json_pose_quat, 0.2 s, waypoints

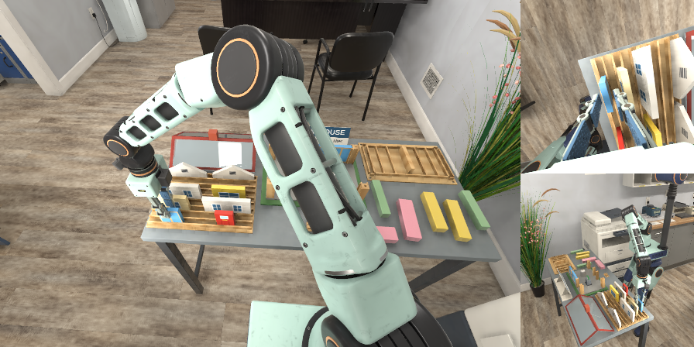R 360 448 89, -1 0 -100, 100 1 -1, 30. Base. Camera -4 141 729, 63 5 -78, 7 -100 0
{"arm": {"position": [0.360, 0.448, 0.089], "rotation": [0.001, -0.705, -0.710, 0.003], "gripper": 0.030}, "base": [0.000, 0.000, 0.000]}

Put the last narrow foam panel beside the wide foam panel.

{"arm": {"position": [0.359, 0.448, 0.081], "rotation": [0.002, -0.704, -0.710, 0.000]}}
